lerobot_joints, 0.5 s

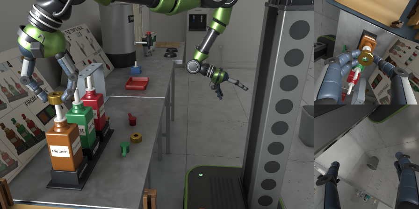R joints -5 -5 32 18 -101 35, 17 -205 734, -65 -15 -75, 69 -52 -50, 126, tips 0 -75 146, 12 74 147, -12 74 147. L joints 39 19 80 15 -64 155, 530 554 1009, -4 -2 -100, 96 29 -4, 27, tips 0 22 145, 12 -22 146, -12 -23 146. Torso joints 821. Base. Camera 239 1055 1217, 12 -91 -41, -99 -12 -2
{"right_j1.pos": -5.3, "right_j2.pos": -4.7, "right_j3.pos": 32.0, "right_j4.pos": 18.1, "right_j5.pos": -101.5, "right_j6.pos": 35.4, "right_grip.pos": 100, "right_thumb_x.pos": 0.0, "right_thumb_y.pos": -74.9, "right_thumb_z.pos": 145.6, "right_index_x.pos": 11.5, "right_index_y.pos": 73.7, "right_index_z.pos": 146.7, "right_middle_x.pos": -11.5, "right_middle_y.pos": 73.7, "right_middle_z.pos": 146.7, "left_j1.pos": 39.1, "left_j2.pos": 18.9, "left_j3.pos": 79.9, "left_j4.pos": 15.2, "left_j5.pos": -63.9, "left_j6.pos": 155.4, "left_grip.pos": 21, "left_thumb_x.pos": 0.0, "left_thumb_y.pos": 21.5, "left_thumb_z.pos": 145.1, "left_index_x.pos": 11.5, "left_index_y.pos": -21.9, "left_index_z.pos": 146.1, "left_middle_x.pos": -11.5, "left_middle_y.pos": -22.8, "left_middle_z.pos": 146.2, "t1.pos": 821.3, "forward.pos": 0.0, "left.pos": 0.0, "turn_left.pos": 0.0}

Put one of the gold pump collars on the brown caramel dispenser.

{"right_j1.pos": -5.3, "right_j2.pos": -4.7, "right_j3.pos": 32.0, "right_j4.pos": 18.1, "right_j5.pos": -101.5, "right_j6.pos": 35.4, "right_grip.pos": 100, "right_thumb_x.pos": 0.0, "right_thumb_y.pos": -74.8, "right_thumb_z.pos": 145.6, "right_index_x.pos": 11.5, "right_index_y.pos": 73.6, "right_index_z.pos": 146.8, "right_middle_x.pos": -11.5, "right_middle_y.pos": 73.6, "right_middle_z.pos": 146.8, "left_j1.pos": 39.1, "left_j2.pos": 18.9, "left_j3.pos": 74.2, "left_j4.pos": 16.1, "left_j5.pos": -58.5, "left_j6.pos": 153.6, "left_grip.pos": 9, "left_thumb_x.pos": 0.0, "left_thumb_y.pos": 9.7, "left_thumb_z.pos": 141.2, "left_index_x.pos": 11.5, "left_index_y.pos": -12.1, "left_index_z.pos": 143.3, "left_middle_x.pos": -11.5, "left_middle_y.pos": -12.0, "left_middle_z.pos": 143.2, "t1.pos": 821.3, "forward.pos": 0.0, "left.pos": 0.0, "turn_left.pos": 0.0}
